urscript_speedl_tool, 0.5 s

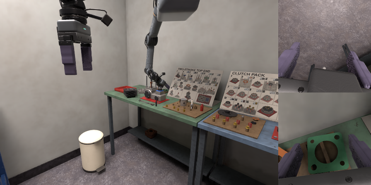R 277 351 1543, 64 64 43, 56 0 -83, 89. L -174 41 442, 0 100 0, 9 0 100, 94. Base. Camera 403, 0 25 97, 100 1 0

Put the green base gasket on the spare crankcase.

speedl(in_tool([-0.017, -0.002, 0.020, 0.00, 0.00, 0.00]), a=5) # right
rq_move(13) # right
speedl(in_tool([0.000, 0.000, 0.000, 0.00, 0.00, 0.00]), a=5) # left
rq_move(0) # left
set_base([0.000, 0.000, 0.000])
